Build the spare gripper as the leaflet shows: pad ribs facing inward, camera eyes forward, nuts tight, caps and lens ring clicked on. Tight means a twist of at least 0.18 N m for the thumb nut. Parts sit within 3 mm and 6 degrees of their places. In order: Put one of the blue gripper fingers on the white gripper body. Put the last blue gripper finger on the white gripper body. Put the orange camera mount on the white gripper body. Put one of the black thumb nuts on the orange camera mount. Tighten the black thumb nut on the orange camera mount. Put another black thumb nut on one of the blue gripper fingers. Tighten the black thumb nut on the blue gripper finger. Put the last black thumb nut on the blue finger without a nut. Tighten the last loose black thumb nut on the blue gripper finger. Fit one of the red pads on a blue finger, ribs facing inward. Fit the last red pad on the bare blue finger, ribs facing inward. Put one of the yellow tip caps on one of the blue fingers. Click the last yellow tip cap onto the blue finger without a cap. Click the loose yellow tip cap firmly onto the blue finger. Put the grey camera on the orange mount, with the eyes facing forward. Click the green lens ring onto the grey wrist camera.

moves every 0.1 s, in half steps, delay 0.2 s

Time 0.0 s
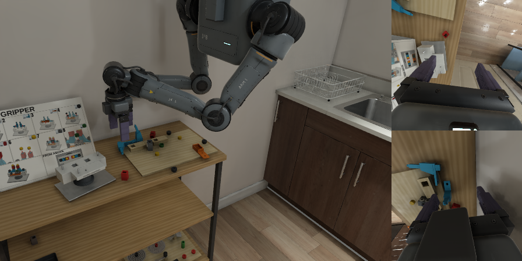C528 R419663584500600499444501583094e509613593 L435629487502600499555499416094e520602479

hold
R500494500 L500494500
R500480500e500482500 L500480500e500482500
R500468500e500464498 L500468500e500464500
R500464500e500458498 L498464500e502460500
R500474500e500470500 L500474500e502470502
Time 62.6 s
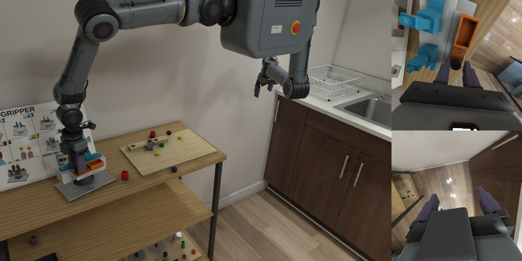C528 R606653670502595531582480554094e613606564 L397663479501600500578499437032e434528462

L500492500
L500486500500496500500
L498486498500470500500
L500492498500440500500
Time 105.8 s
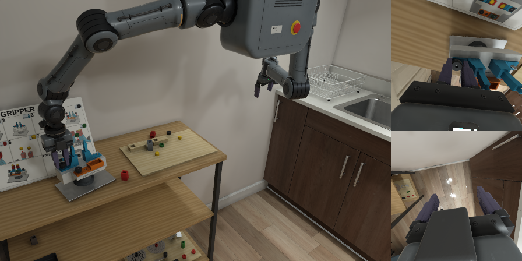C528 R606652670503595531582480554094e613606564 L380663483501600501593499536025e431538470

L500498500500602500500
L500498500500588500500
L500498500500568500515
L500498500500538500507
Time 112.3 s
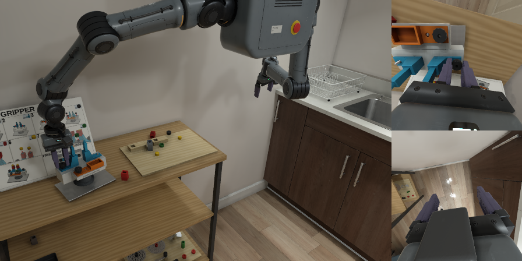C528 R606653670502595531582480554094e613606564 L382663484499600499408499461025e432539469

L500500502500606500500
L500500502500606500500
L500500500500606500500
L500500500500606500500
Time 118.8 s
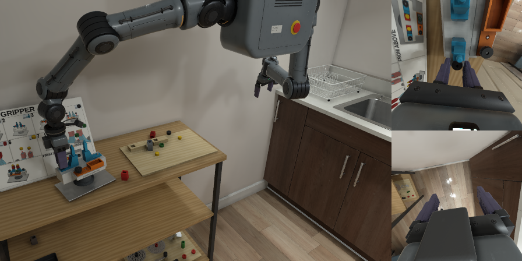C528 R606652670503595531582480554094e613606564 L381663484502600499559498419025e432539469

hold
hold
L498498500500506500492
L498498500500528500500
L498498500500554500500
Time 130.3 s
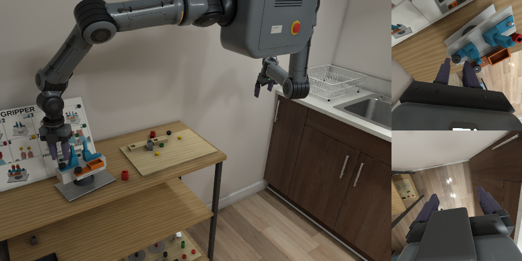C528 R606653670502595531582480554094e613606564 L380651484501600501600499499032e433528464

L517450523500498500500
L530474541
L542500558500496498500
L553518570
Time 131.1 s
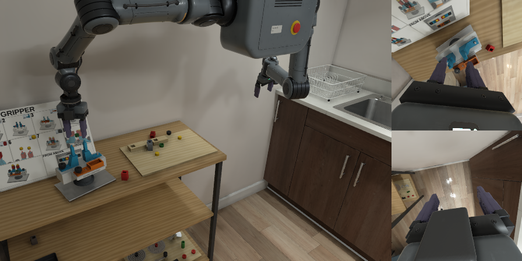C528 R606653670503595531582480554094e613606564 L397642505501600501600499504046e435525461

L563530580500496498500
L561530580500494498500e474522549
L561532580
L557532582502496502500
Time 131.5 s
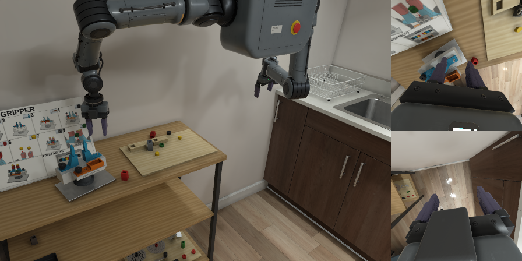C528 R606653670503595531582480554094e613606564 L410648520502600501600498507046e430530470

L563534578500494500500
L561530580500494500500
L559526582500496500500
L561526578500496500500e489530580
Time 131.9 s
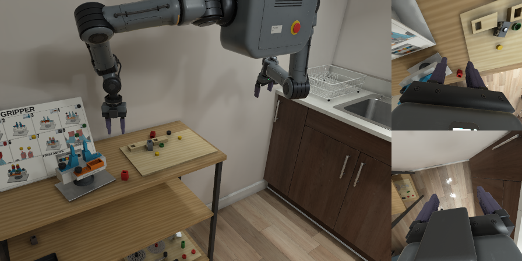C528 R606653670503595531582480554094e613606564 L423655538501600501599499511046e426537485

L563528578500496500500e495534580
L561528578500496500500e501538578
L563530576500496500500e507538580
L559526580502496500500
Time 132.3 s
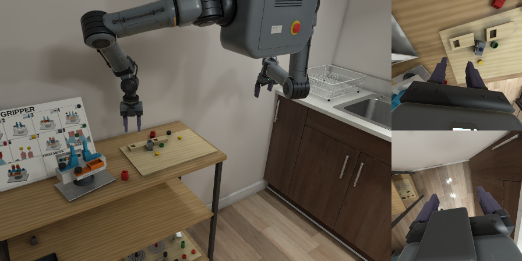C528 R606652670503595531582480554094e613606564 L437661556501600501599499515046e425545503

L561526580500494500500
L561528578500494500500
L563530580500496500500
L561532578500496500500
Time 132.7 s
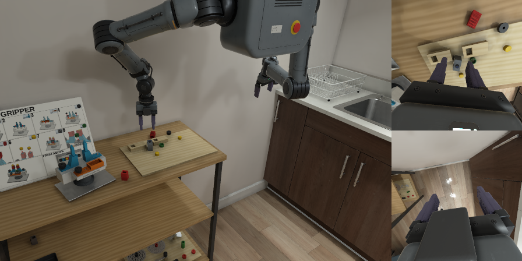C528 R606653670503595531582480554094e613606564 L452669576501600501598499519046e429554521

L561530574502496500500
L557528566500496500500
L546522552500496500500
L534514541
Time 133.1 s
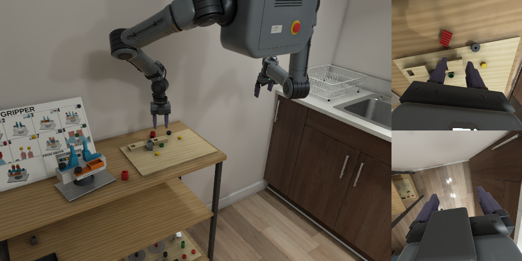C528 R606653670503595531582480554094e613606564 L465675590501600501598498522046e439563538

L517508521
L506504510
L502500502
hold
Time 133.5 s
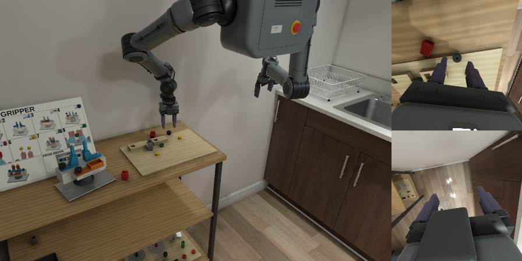C528 R606652670503595531582480554094e613606564 L471678598501600501597498523046e443565544

hold
hold
L498510500500492500500
L496522500500484500500
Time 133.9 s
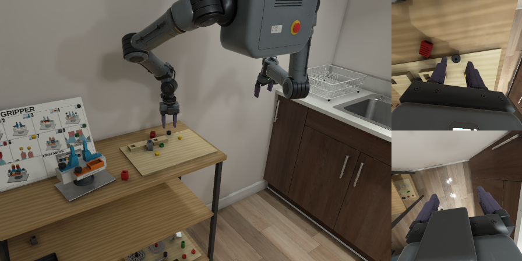C528 R606653670502595531582480554094e613606564 L471678598501600501597498523046e443565544

L498534500500482500500
L498538502500482500500
L500528500500488500500
L498514500
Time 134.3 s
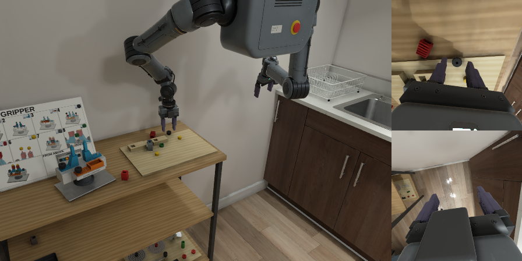C528 R606653670503595531582480554094e613606564 L470684598501600501593498536046e447570544

L498506500
hold
hold
L500500500500500500460
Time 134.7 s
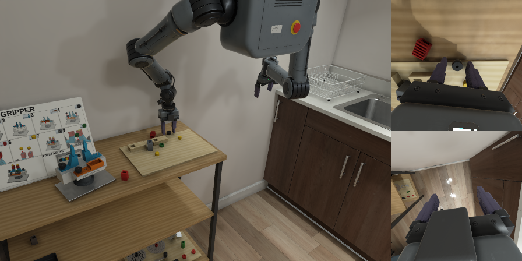C528 R606653670502595531582480554094e613606564 L470686598501600501593498537046e447571544

L500500500500500500460
L500500502500500500460
hold
L500500500500500500460
L500500500500500500473
hold
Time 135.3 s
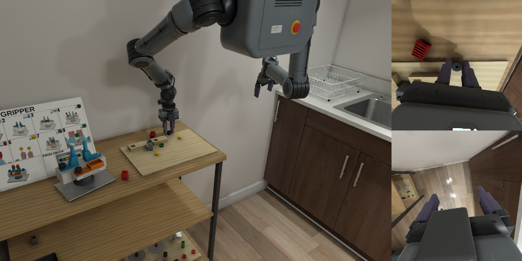C528 R606653670502595531582480554094e613606564 L470686598501600501593498537025e448571545

L500500500
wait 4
L500494500
L500486500500498500500
L496476496500492500500
L490470488500482500500
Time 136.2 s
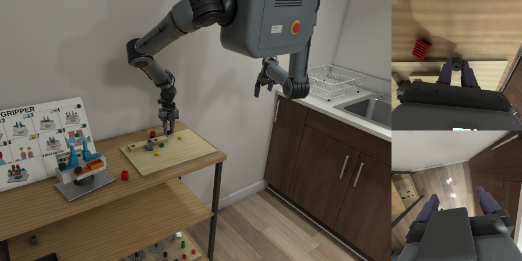C528 R606653670502595531582480554094e613606564 L470685598501600501593498538025e447570544

L481466475500466500500e471484469
L475468463500448500500
L466474453500432500500
L462482445500424500500
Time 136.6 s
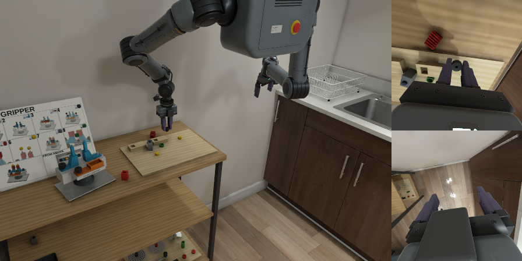C528 R606652670502595531582480554094e613605564 L467678593500600502580498561025e441567537

L460484446500420500500
L460484446500418498500
L460484446500418498500
L460486444498418500500
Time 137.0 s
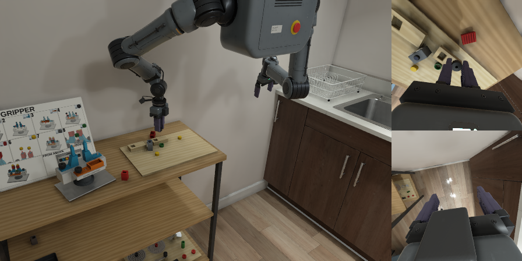C528 R606653670502595531582480554094e613605564 L457673579500600502522498597025e435566521

L462486443498418500500
L464484445500418500500e486482441
L462484445500418500500e488478440
L460482446500418500500e492476440
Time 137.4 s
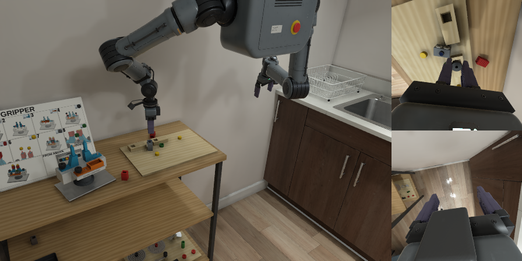C528 R606653670502595531582480554094e613606564 L450670568498600501467498594025e432563507

L460482444500418498500
L460484444500418498500
L460484444500418500500
L462484443500420500500
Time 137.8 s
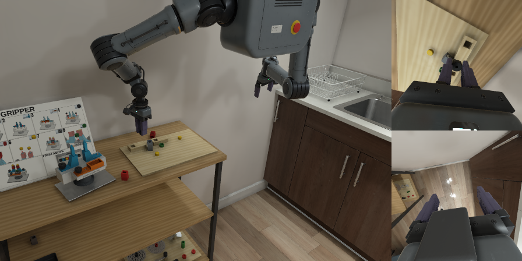C528 R606653670502595531582480554094e613605564 L441666554499600500413499549025e431558493

L460484442500418500500
L460484442500418500500
L460484446500418500500
L460482448500418498500
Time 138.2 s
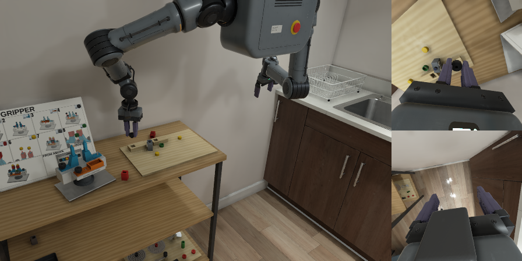C528 R606653670502595531582480554094e613605564 L433663543498600499400498496025e431551481

L460482446500418498500
L458484446500418500500
L460484446500420500500
L462484443500420500500
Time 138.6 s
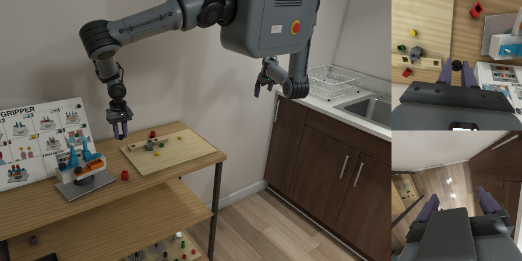C528 R606653670502595531582480554094e613605564 L422658530500600499428499431025e431543473

L460482444500418500500
L460482446500418500500
L462486447500422500500
L464490451500426500500
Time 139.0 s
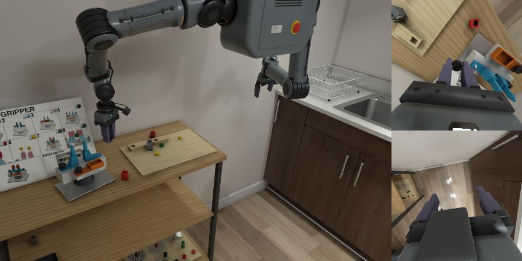C528 R606653670502595531582480554094e613605564 L414655520501600499475499403025e432535467

L470500461500440500500
L479508473500458500500
L489516484500476500500
L494518492500490500500
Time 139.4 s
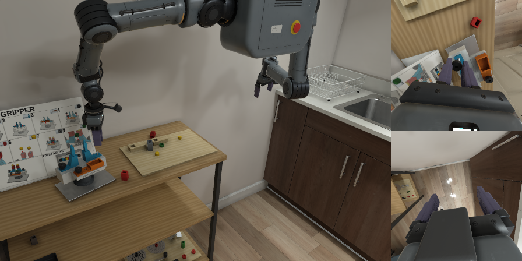C528 R606653670502595531582480554094e613605564 L407655511501600499521499402025e433531465

L498516498
L500512500
L500508500
L500504500
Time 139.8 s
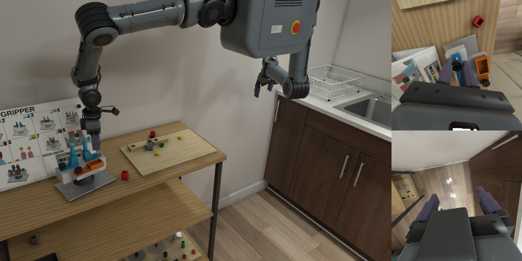C528 R606653670503595531582480554094e613605564 L406658510501600499525499403025e433533466

hold
hold
L502502502
L502506502500500502500
L502510502498500504500
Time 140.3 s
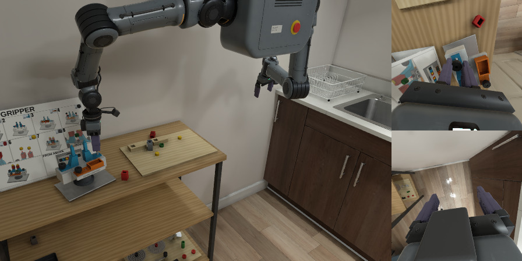C528 R606653670502595531582480554094e613605564 L406659510501600499525499403025e433534466

L502512502
L502514502
L500514502
L500512502
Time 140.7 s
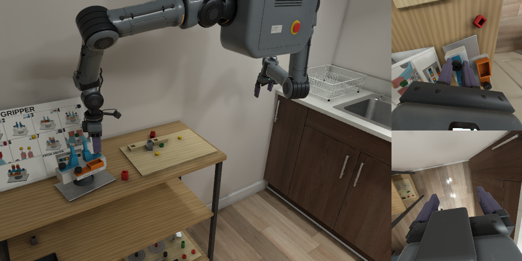C528 R606653670502595531582480554094e613605564 L406661510500600498525499403025e433536467

L500508502
hold
hold
L500504502502526502500
L500504502502556502500
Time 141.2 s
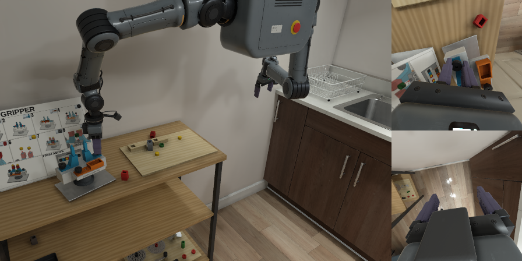C528 R606653670502595531582480554094e613605564 L406663510500600498525498403025e433537467

L500504502500580500500
L500504502500598500500
L500504502502606500500
L500504502502606500500
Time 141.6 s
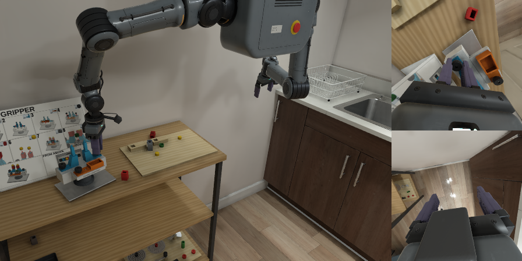C528 R606653670502595531582480554094e613605564 L407663510499600499478498402025e433536467

L500502502500606500500
L500502502500606500500
L500502504502606500500
L498502504502606500500
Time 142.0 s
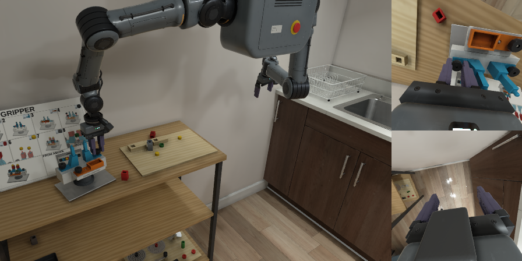C528 R606653670502595531582480554094e613606564 L407663509498600500414499449025e433536467

L498502504500608500500
L498504504500606500500
L500502504502606500500e494500508
L500502504502606500500
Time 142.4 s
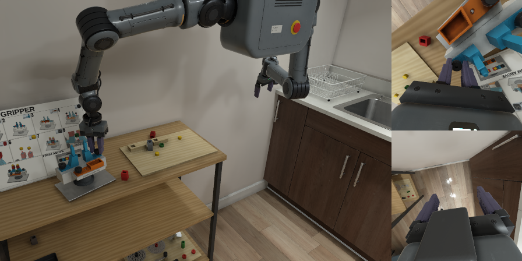C528 R606653670502595531582480554094e613605564 L407663509499600501404499528025e433536467

L500502504500606500500
L500502504500606500500
L500502504502606500500
L502502504500606500500
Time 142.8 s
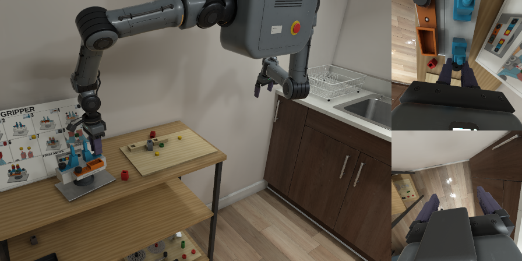C528 R606653670503595531582480554094e613606564 L407663508500600501454499589025e432536468

L502502504500606500500
L502502504500606498500
L502502504500606498500
L502502502502604500500
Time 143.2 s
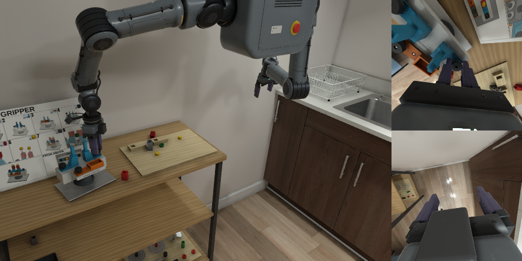C528 R606653670502595531582480554094e613606564 L406663508501600500533499594025e432537469

L502502502502604500500
L502500502500606500500
L502500502500606500500
L502500502500604498500
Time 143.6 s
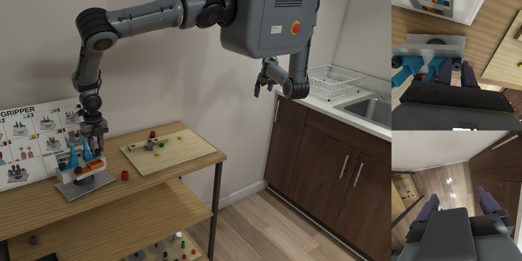C528 R606653670502595531582480554094e613606564 L405663509501600499591499541025e431537469

L502500502500604500500
L502500502500602500500
L500500502500588498500
L500500502500568498514
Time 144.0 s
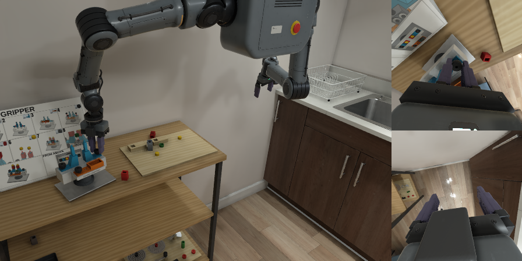C528 R606653670502595531582480554094e613606564 L406663510500600498589499454025e432536469

L500500502500536500507
L500500502500510500500
hold
L498500498500500500500
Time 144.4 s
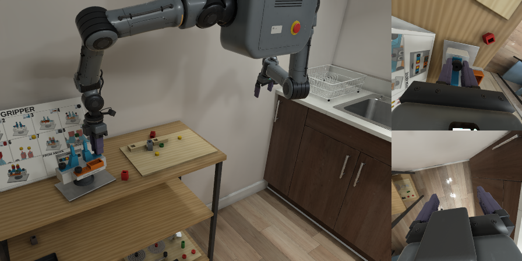C528 R606653670502595531582480554094e613606564 L406663510500600498570499429037e432536469

hold
hold
L500492500502500498500
L500486498502494498500
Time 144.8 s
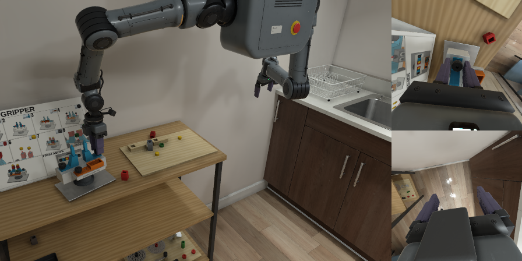C528 R606653670502595531582480554094e613606564 L406663510500600498570499428032e432536469

L498488498502470498500
L500494498502442498500
L500496498502414498500
L500498500500394500500
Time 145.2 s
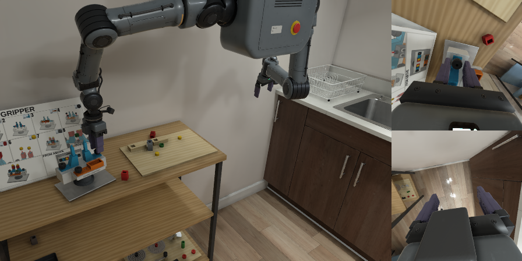C528 R606653670502595531582480554094e613606564 L405661510501600500580499441032e432534468

L500500500500388500500
L500502502500386500500
L500502500500386500500
L500500500500386500500
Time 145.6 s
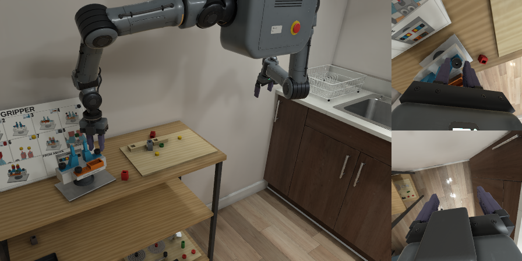C528 R606652670502595531582480554094e613606564 L405660509501600502599498517032e432534467

L500500500500386500500
L500500500500386500500
L500500500500386500500e498494502
L500500498500386500500
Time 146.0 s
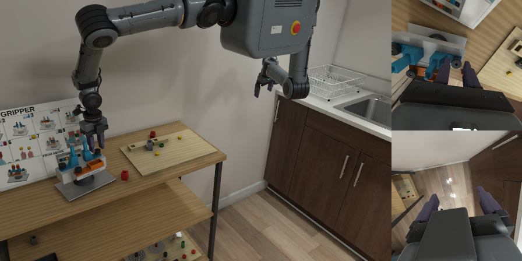C528 R606653670502595531582480554094e613606564 L406660509500600502540498592032e432535467

L498498502500386500500
L502500500500386498500
L502500500500386500500
L500500500500386500500
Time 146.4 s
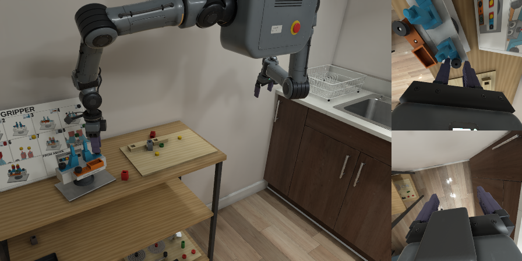C528 R606653670502595531582480554094e613606564 L407660509499600501464498593032e432534467

L500500500500386498500
L500500500500386500500
L500500500498386500500
L500500500500386500500
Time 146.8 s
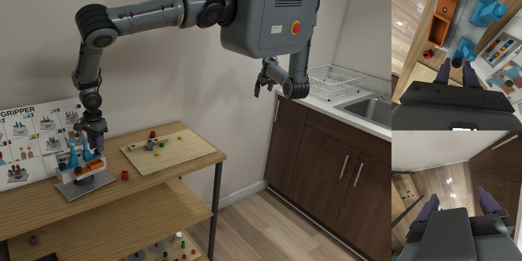C528 R606653670502595531582480554094e613606564 L407660509499600500405499532032e432534467

L500500500500386500500
L500500500500386500500
L500500502500386500500
L500500500500386500500
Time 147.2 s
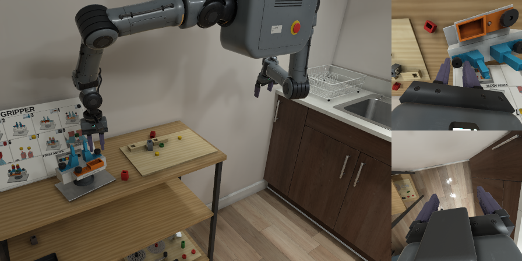C528 R606653670502595531582480554094e613606564 L407660510499600498422498438032e432535467

L500500500500386500500
L500500500500390500500
L500500500500406500500
L500500500500426500500
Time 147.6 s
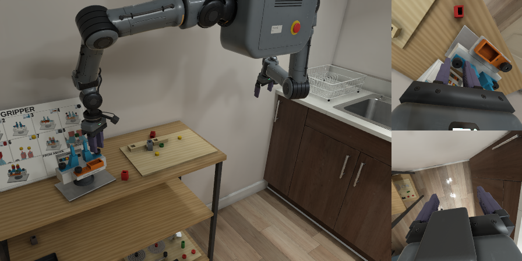C528 R606653670502595531582480554094e613606564 L406660511501600498487498401032e432535467

L500500498500460500500
L500500498500488500500
hold
hold
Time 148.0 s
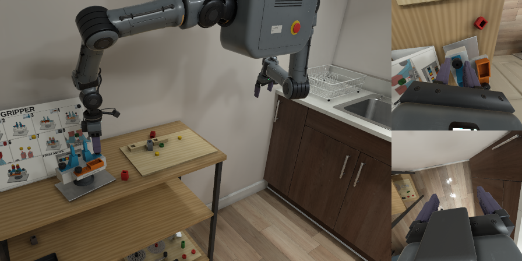C528 R606653670502595531582480554094e613606564 L406660510501600499531498405032e433535467

L500510500
L500518498500500500492
hold
L500504500
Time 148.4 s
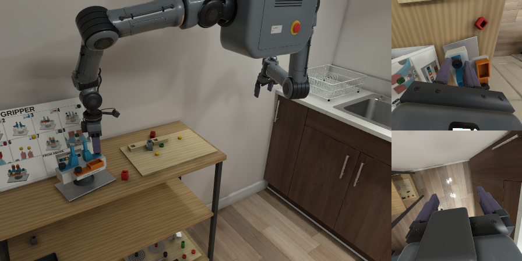C528 R606653670502595531582480554094e613606564 L406662510501600499531498405032e433537467

L500500500500500500492
hold
hold
L500502500500506500492
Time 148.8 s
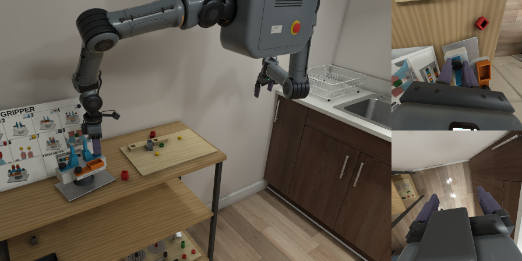C528 R606653670503595531582480554094e613606564 L406663510501600499532498405025e433537467

L500500500500528500500
L500500500500554500500
L500500500500580500500
L500500500500598500500e496492504
